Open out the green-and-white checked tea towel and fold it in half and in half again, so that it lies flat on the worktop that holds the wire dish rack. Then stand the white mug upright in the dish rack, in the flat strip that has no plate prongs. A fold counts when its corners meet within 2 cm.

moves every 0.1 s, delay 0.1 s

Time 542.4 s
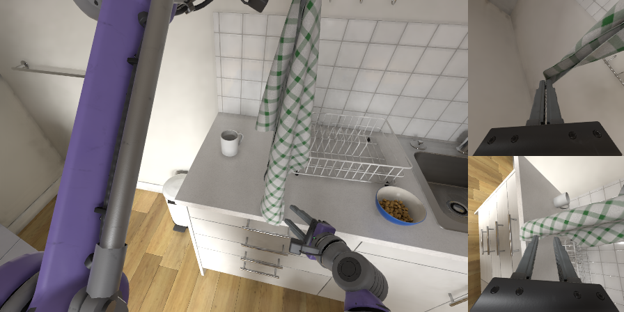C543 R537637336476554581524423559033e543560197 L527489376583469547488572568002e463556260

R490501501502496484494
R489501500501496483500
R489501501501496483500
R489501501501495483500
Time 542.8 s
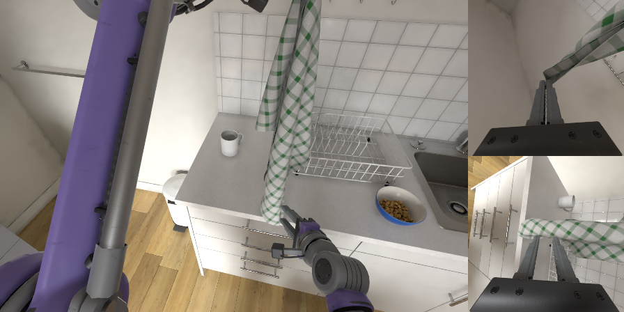C543 R532638337485557581501418558027e548561195 L527489376583469547488572568002e463556260

R489500501501495483500
R489500501502496484500
R489500502502496484503
R489500503501496483500
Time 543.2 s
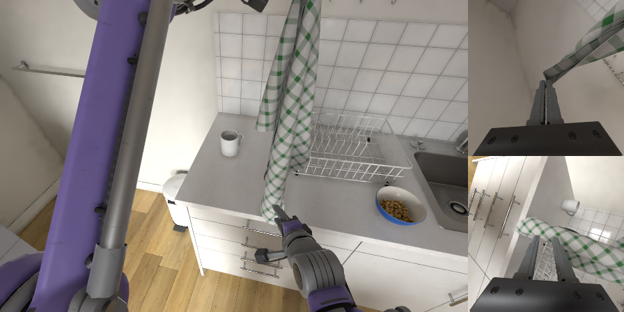C543 R528639337494558582477420555027e554560197 L527489376583469547488572568002e463556260

R489499503501496483497
R490500502502496483500
R491501502502496483500
R492501502501496483500
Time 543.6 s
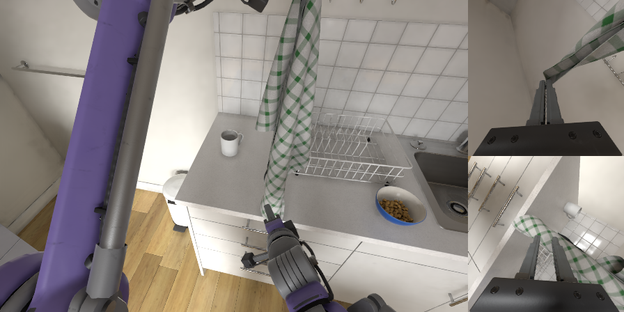C543 R523639338504556583454427551024e559559202 L527489376583469547488572568002e463556260

R492500502501498483500
R492500503501499483500
R492500505502500483500
R493500507502501483500
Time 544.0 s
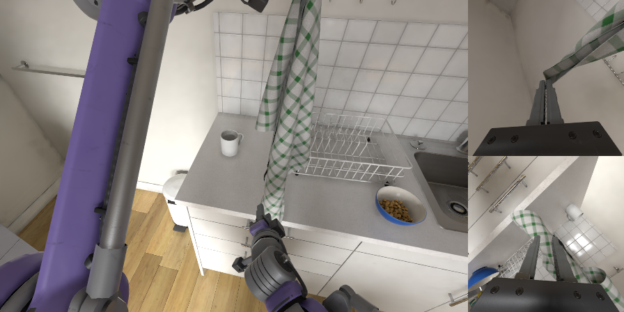C543 R520640339514551585435440547024e559557211 L527489376583469547488572568002e463556260

R493500508502501483500
R493500509502501483500
R493501509502501483500
R493501510502501483500
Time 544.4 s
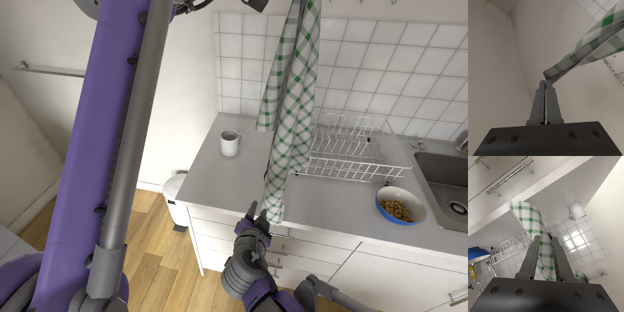C543 R518640342528542586422457546024e554555224 L527489376583469547488572568002e463556260

R494501510502501483500
R495501511501501483500
R496501511501501483500
R497500511502501483500
